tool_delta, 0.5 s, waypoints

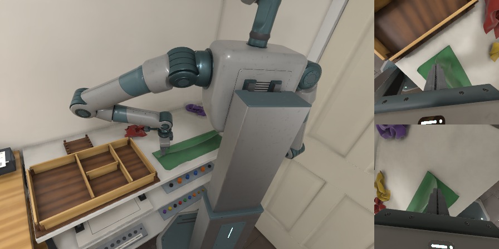R 357 783 1150, -38 91 19, 80 42 -43, 1. L -40 783 861, 0 97 24, -20 -23 95, 2. Base. Camera 855, 7 56 83, 99 -12 0

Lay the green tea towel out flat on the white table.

R487543517514496477499 L488461526475497523503 B500500500
